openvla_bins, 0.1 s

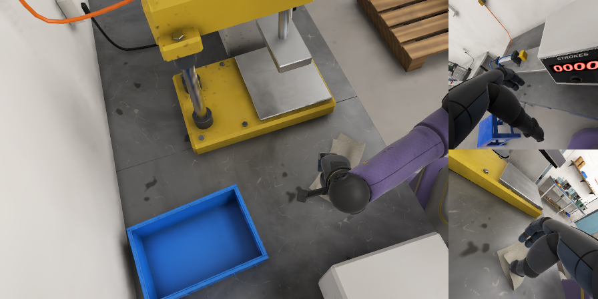R 237 69 851, 11 45 89, 12 -89 44, 40, tips 17 13 105, 26 68 106, 7 68 106. L 528 222 547, 14 39 91, 47 -84 28, 83, tips 17 11 104, 26 -92 107, 7 -92 107. Camera 868, -11 -45 -89

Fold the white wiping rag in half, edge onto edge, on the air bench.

131 128 135 129 129 129 100 128 128 128 128 127 128 128 128 128 128 128 128 128 128 128 255 128 128 128 128 128 128 128 128 128
